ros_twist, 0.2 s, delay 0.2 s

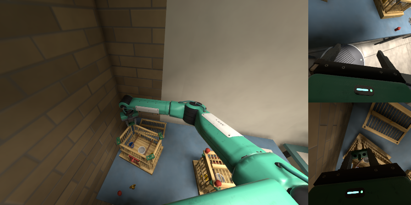R 628 64 215, 7 0 -100, 18 -98 1, 43. L 114 16 88, 30 -66 -69, -70 -64 32, 110. Base. Head -10 40. Camera 137 -14 811, 75 -13 -65, -17 -98 0

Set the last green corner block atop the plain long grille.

right_twist: {linear: {x: 0.000, y: 0.000, z: -0.002}, angular: {x: 0.00, y: 0.00, z: 0.00}}
right_gripper: {position: 0.033}
left_twist: {linear: {x: 0.000, y: 0.000, z: 0.000}, angular: {x: 0.00, y: 0.00, z: 0.00}}
left_gripper: {position: 0.110}
cmd_vel: {linear: {x: 0.000, y: 0.000}, angular: {z: 0.00}}
head: {pan: 0.00, tilt: 0.00}
